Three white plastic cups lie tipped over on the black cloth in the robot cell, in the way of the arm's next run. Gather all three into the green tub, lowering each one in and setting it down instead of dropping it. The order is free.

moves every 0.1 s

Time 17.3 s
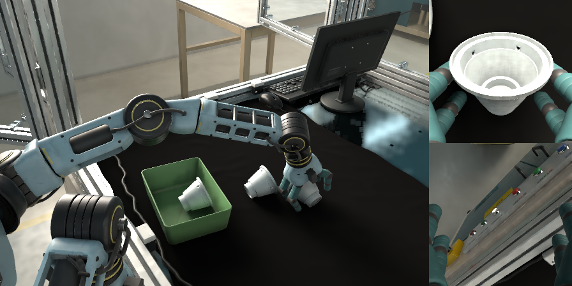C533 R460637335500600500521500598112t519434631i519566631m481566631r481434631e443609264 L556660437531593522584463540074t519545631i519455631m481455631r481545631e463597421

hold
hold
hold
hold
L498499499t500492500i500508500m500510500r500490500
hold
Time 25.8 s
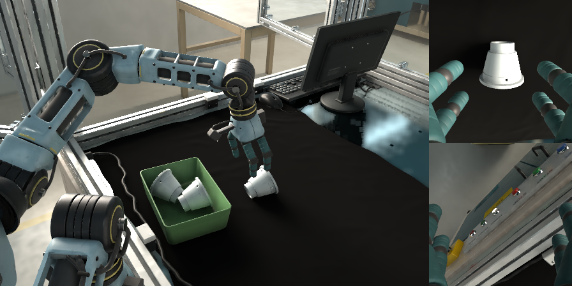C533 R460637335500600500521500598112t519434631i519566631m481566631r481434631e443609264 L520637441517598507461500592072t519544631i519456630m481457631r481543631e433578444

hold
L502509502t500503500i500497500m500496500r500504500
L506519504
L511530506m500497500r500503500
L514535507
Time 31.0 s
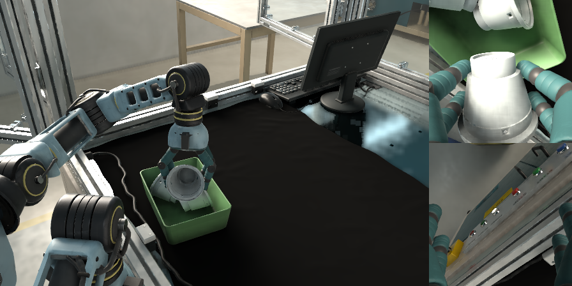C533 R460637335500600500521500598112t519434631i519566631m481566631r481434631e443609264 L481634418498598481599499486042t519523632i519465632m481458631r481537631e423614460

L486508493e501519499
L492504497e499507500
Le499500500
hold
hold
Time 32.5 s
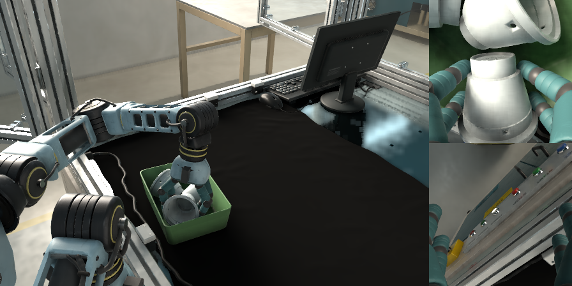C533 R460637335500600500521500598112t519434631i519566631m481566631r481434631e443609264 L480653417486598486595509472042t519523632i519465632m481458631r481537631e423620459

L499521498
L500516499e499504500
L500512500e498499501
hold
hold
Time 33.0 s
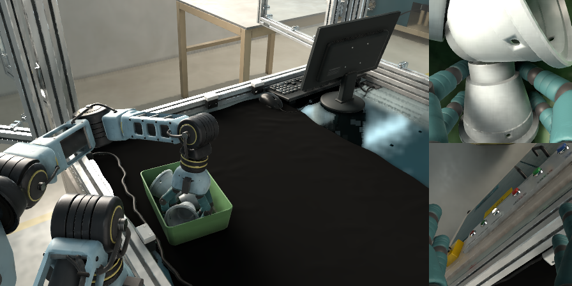C533 R460637335500600500521500598112t519434631i519566631m481566631r481434631e443609264 L480660417487598486596509472040t519522632i519465632m481460631r481537631e422623459

Lt500506499m500503499r500503499
Lt500508498m500505499r500504499
Lt500508498m500506499r500505499
Lm500506499
Lt500499501i500504500m500504500r500499500
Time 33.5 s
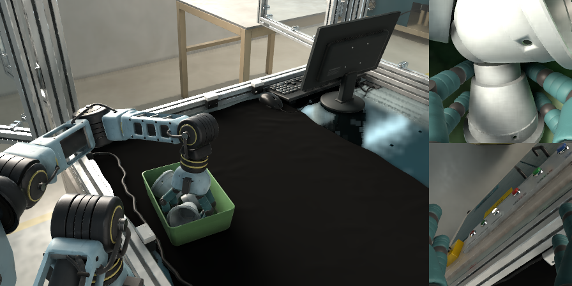C533 R460637335500600500521500598112t519434631i519566631m481566631r481434631e443609264 L480660417487598486596509472044t519530629i519470632m481464630r481543630e422623459

Lt500496501i500504500m500501501r500494501
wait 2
Lt500499500i500502500m500499500r500499500
Lt500501500i500501500m500501500r500502500
Lt500503500i500498500m500499500r500504500
Lt500506500i500496500m500497500r500506500
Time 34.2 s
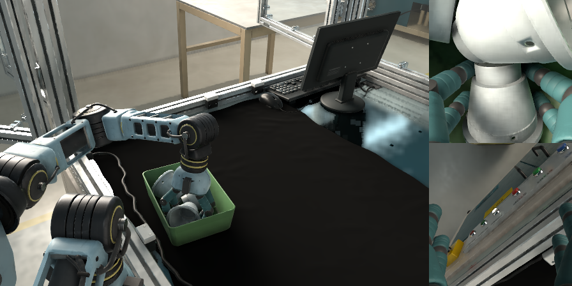C533 R460637335500600500521500598112t519434631i519566631m481566631r481434631e443609264 L480660417487598486596509472042t519529631i519470632m481463631r481542631e422623459

Lt500514500i500484499m500491500r500511500
Lt500513500i500486499m500492500r500507500
Li500490499m500497500r500502500
L499500499i500497499m500499499
L499495500
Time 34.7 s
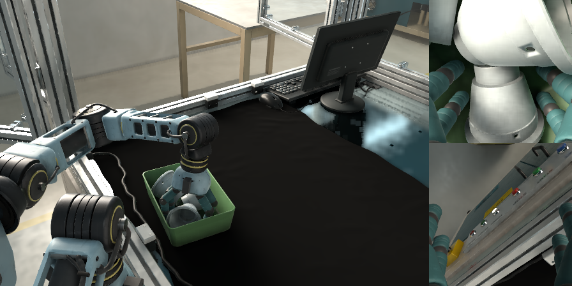C533 R460637335500600500521500598112t519434631i519566631m481566631r481434631e443609264 L480660417487598486596509472070t519543631i519456631m481457631r481548631e422623459

L500488503m500499500
L502475506
L504463510r500497499
L506450512r500496499
L507439515r500496500
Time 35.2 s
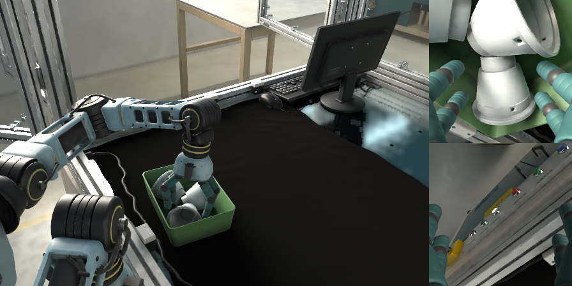C533 R460637335500600500521500598112t519434631i519566631m481566631r481434631e443609264 L482652419487598486596509472070t519543631i519457631m481456631r481546631e423615460

L508434515
L507434515
L506441512e500448486
L504448509e498451484
L502458507e497458484
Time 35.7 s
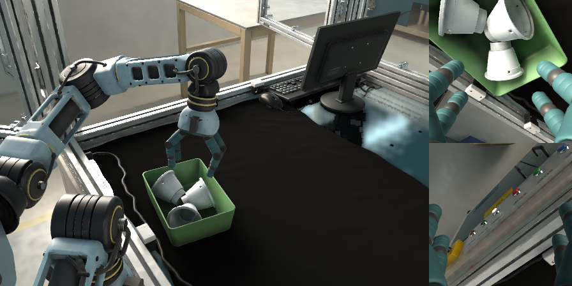C533 R460637335500600500521500598112t519434631i519566631m481566631r481434631e443609264 L485625426487598486596509472070t519543631i519457631m481456631r481543631e423591456

L500467504e497466485
L499477503e498477489
L499487501
hold
hold
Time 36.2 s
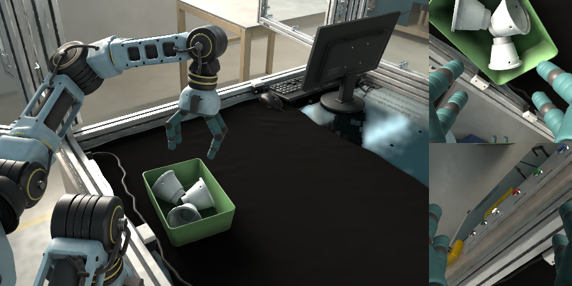C533 R460637335500600500521500598112t519434631i519566631m481566631r481434631e443609264 L485616427487598486596509472070t519543631i519457631m481456631r481543631e421582452

hold
hold
hold
hold
hold
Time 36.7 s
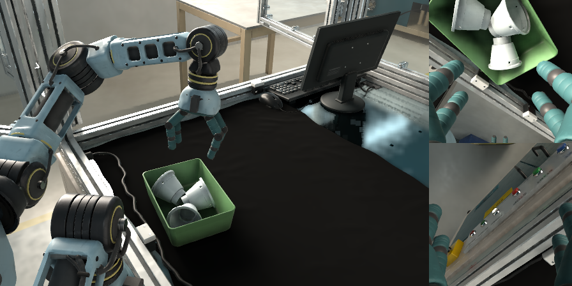C533 R460637335500600500521500598112t519434631i519566631m481566631r481434631e443609264 L485616427487598486596509472070t519543631i519457631m481456631r481543631e421582452

hold
hold
hold
hold
hold
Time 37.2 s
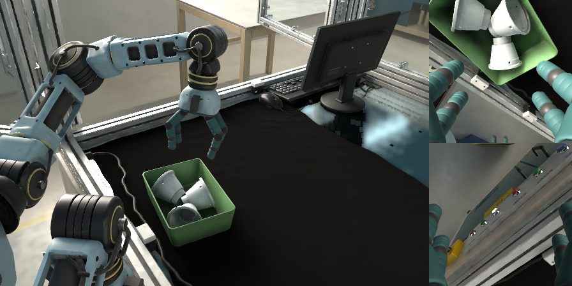C533 R460637335500600500521500598112t519434631i519566631m481566631r481434631e443609264 L486616427487598486596509472070t519543631i519457631m481456631r481543631e421582452

done
